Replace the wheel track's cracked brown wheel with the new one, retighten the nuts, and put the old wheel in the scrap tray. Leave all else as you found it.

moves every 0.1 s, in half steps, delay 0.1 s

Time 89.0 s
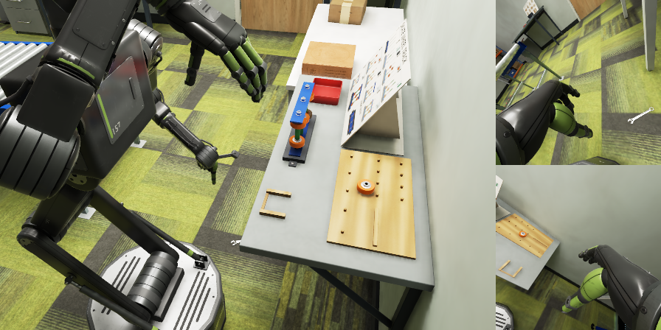C542 R487580389500600500596500473096t515488623i521606624m504606625r487607622l472604602e434571337 L455765537499600507519507402058t515502626i519402626m506456590r490460566l478461559e405677539

Lm500500495
Li499499500m500499495
hold
B503504500
B511513501
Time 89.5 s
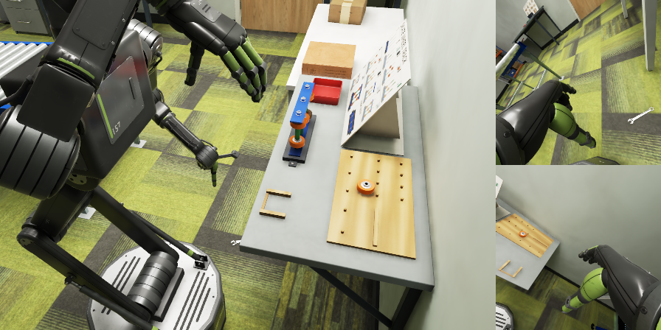C542 R487579389500600500596500473096t515488623i521606624m504606625r487607622l472604602e434571337 L455765537499600507519507402072t515512623i515394623m506456574r490460566l478461559e405677539

B520525501
B528535501
L507504505 B534541502
B535542502
B531538502
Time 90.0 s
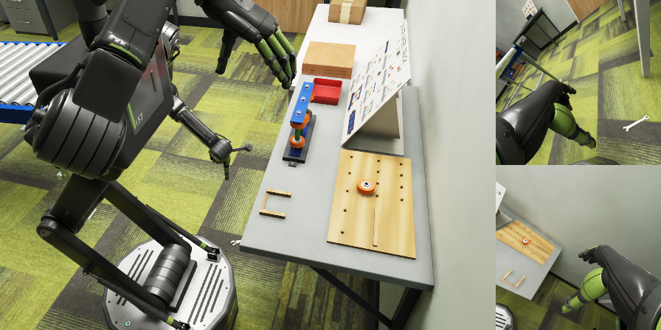C542 R502579400500600500596500474096t515488623i521606624m504606625r487607622l472604602e450571348 L469765548499600507519507402072t515512623i515394624m506456574r490460566l478461559e420677549

B524530501
B515519501
hold
hold
hold
